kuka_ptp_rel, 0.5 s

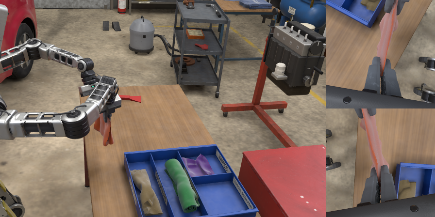R joints 100 41 -93 89 103 -79 -44, 514 -154 251, 11 26 -96, 99 0 11, 4. L joints 102 16 -100 77 113 -60 -34, 515 -53 250, 9 -47 -88, -99 0 -10, 4. Torso joints 433. Base. Camera -92 -1476 1130, 49 72 -49, 85 -53 7

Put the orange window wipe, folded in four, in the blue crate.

R: PTP_REL {A1 0.03, A2 0.06, A3 0.03, A4 0.09, A5 0.00, A6 0.00, A7 0.03}
R: GRIP(0.0)
L: PTP_REL {A1 0.13, A2 0.17, A3 0.00, A4 0.26, A5 -0.05, A6 -0.10, A7 0.24}
L: GRIP(2.0)
SET_base({forward -25.0, left 3.4, turn_left -11.88})
